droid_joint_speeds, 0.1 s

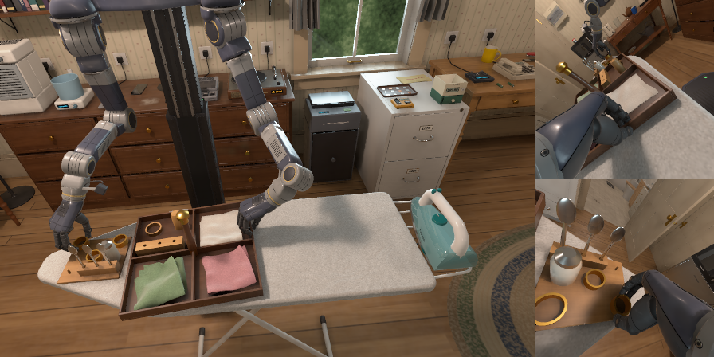R joints -13 -3 19 94 -16 -58 29, 450 -286 912, 0 0 -100, 86 -50 0, 36, tips 15 21 124, 24 72 125, 6 72 125, -10 42 59, -22 41 53. L joints 41 28 -32 57 58 -95 -107, 446 233 906, 0 -14 -99, 1 99 -14, 1, tips 15 -39 125, 21 -55 126, 5 -55 126, -13 -54 122, -28 -51 108. Torso joints 772. Base. Camera 1123 263 1649, -77 3 -64, 8 100 -5

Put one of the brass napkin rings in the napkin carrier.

[-0.03, 0.00, -0.05, 0.35, 0.00, -0.36, -0.02, 0.79, 0.000, 0.021, -0.001, 0.000, 0.000, 0.000, 0.000, 0.000, 0.000, 0.000, 0.000, 0.000, 0.000, 0.000, 0.000, 0.00, 0.00, 0.00, 0.00, 0.00, 0.00, 0.00, 1.00, 0.000, 0.000, 0.000, 0.000, 0.000, 0.000, 0.000, 0.000, 0.000, 0.000, 0.000, 0.000, 0.000, 0.000, 0.000, 0.000, 0.000, 0.000, 0.00]
